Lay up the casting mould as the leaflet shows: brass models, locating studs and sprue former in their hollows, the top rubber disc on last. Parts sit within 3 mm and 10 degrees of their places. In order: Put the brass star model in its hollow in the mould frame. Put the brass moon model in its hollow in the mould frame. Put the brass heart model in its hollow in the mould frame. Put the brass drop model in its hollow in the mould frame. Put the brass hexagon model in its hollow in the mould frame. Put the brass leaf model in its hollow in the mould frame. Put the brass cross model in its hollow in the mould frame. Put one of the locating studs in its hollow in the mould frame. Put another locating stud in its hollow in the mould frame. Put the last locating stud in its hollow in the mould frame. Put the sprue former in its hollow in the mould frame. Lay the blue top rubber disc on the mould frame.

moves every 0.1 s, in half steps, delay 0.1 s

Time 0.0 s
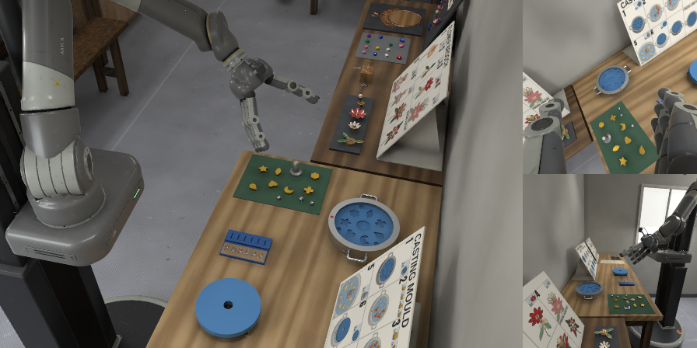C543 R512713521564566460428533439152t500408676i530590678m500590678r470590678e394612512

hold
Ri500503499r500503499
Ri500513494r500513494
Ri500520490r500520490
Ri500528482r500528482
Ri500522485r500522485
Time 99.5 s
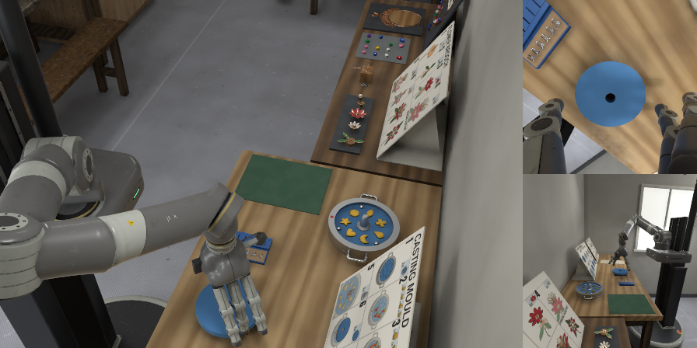C543 R477762427500600500545500411152t500407676i530616664m500591678r470617664e410651367

Ri500479511
Rr500489504
Rr500497500
hold
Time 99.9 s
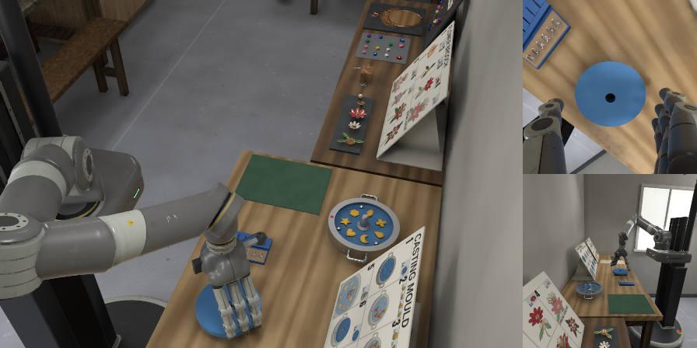C543 R477762427500600500545500411152t500407676i530591678m500591678r470591678e410651367

R500502500
R501514499
R501528499
R501534499
R500532500
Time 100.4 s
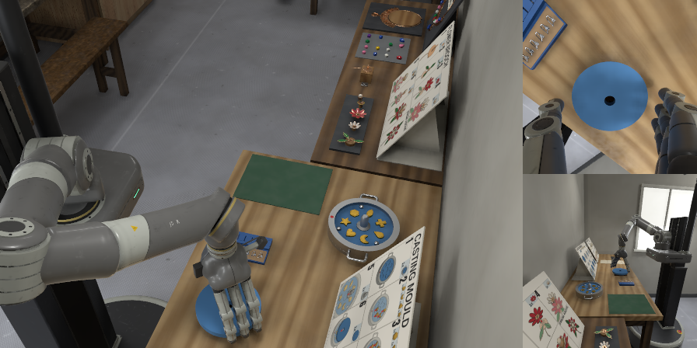C543 R478766426500600500545500411152t500408676i530591678m500591678r470591678e411653367

R500524500e509520494
R501514501e506516494
R500508500
R500502500
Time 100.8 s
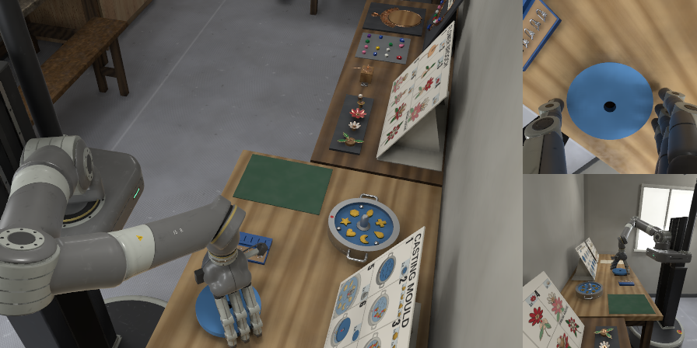C543 R478770426500600500545500411152t500408676i530591678m500591678r470591678e414657365

hold
Rt500504500i500495500m500495500r500495500
Rt500505500i500494500r500494500
Ri500495500
Rt500503500i500495500m500496500r500495500
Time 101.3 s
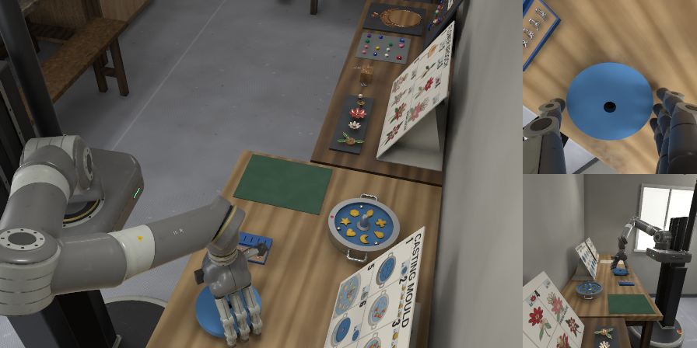C543 R478771426500600500545500411152t500411676i530586678m500587679r470586678e414657365

Rt500503500i500495500m500496500r500495500
Rt500504500i500495500m500496500r500495500
Rt500498500i500496500m500501500r500495500
Rt500498500i500496500r500495500
Ri500495500r500495500
Rt500505501i500499500m500497500r500499500
Rt500512503i500497501m500493501r500497501
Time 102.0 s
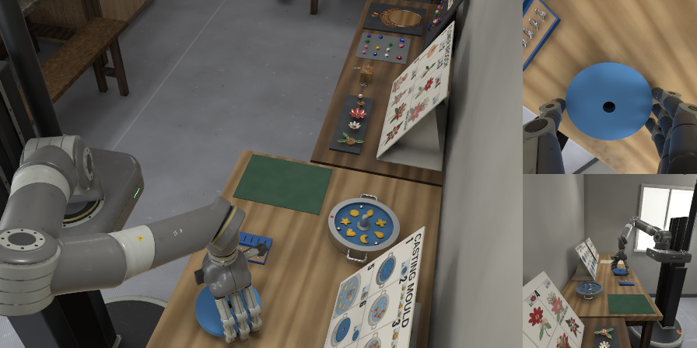C543 R478771426500600500545500411151t500411676i530577678m500585678r470577678e414657365

Rt500518504i500494502m500491502r500494502
Rt500517504i500492502m500492502r500492502
R501498499t500517503i500490502m500491502r500490502
R501488499m500490502
R504474501
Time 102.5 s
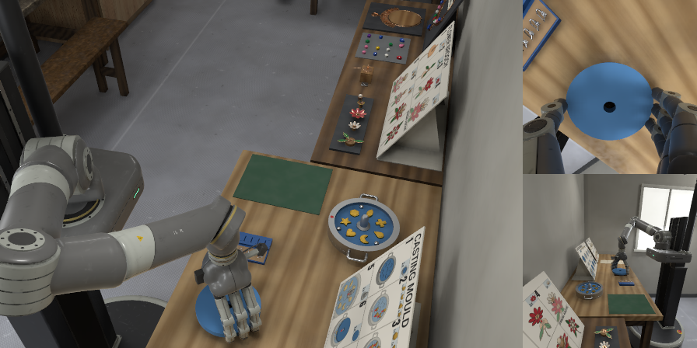C543 R478770426500600500545500411144t500415676i530577678m500583678r470577678e414657365

R517464514
R536460529e539482521
R560464542
R575468552
